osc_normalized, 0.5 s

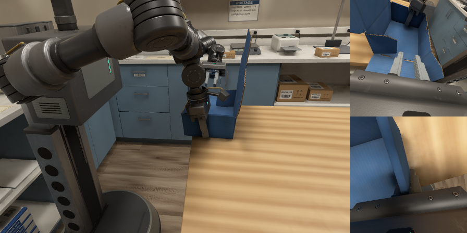R 517 -75 18, 20 -2 -98, -10 -99 0, 9. L 525 221 90, -10 -90 -43, -99 10 3, 26. Base. Camera 533 -710 413, -16 87 -46, 99 16 -4

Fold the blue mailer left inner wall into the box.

[0.000, 0.000, 0.000, 0.000, 0.000, 0.000, 0.87, -0.307, -0.062, 0.144, 0.458, 0.019, -0.014, 0.78, 0.000, 0.000, 0.000]
